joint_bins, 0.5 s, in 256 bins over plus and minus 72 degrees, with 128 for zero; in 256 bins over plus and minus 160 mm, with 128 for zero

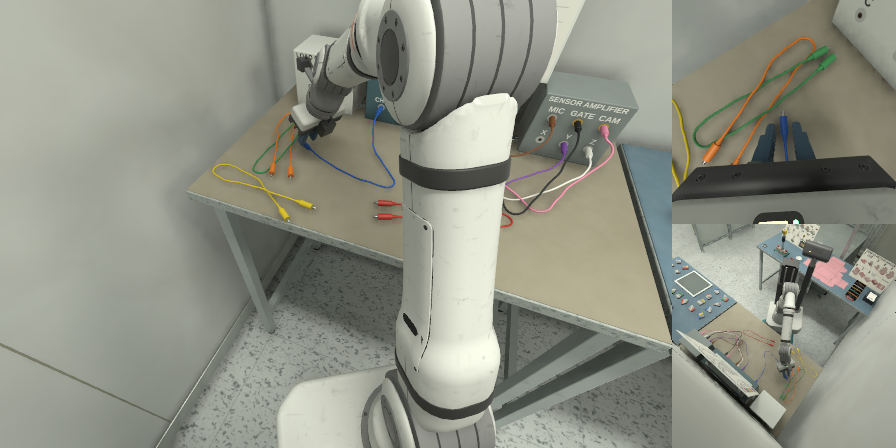R joints -4 18 102 21 33 -39, 657 90 35, 44 23 -87, 47 -88 0, 22. Torso joints 307. Base. Head -10 49. Camera 1 137 475, 64 -11 -76, -17 -98 0

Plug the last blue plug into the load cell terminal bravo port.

128 131 129 131 124 125 52 128 128 128 128 128 128
